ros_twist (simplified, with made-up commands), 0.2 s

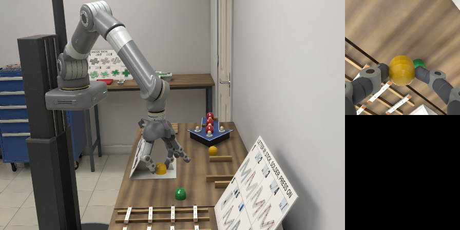R 550 -391 130, 2 2 -100, 63 78 3, 35, tips 0 -31 175, 30 104 171, 0 27 177, -30 104 173. Base. Camera 873 -1678 700, -20 94 -28, 98 20 -3

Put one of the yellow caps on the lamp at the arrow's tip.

twist: {linear: {x: 0.074, y: 0.151, z: 0.169}, angular: {x: -0.01, y: 0.01, z: -0.21}}
gripper: {position: 0.021}
thumb: {thumb_x: 0.000, thumb_y: 0.000, thumb_z: 0.000}
index: {index_x: 0.000, index_y: -0.020, index_z: 0.007}
middle: {middle_x: 0.000, middle_y: 0.000, middle_z: 0.000}
ring: {ring_x: 0.000, ring_y: 0.000, ring_z: 0.000}
cmd_vel: {linear: {x: 0.000, y: 0.000}, angular: {z: 0.00}}
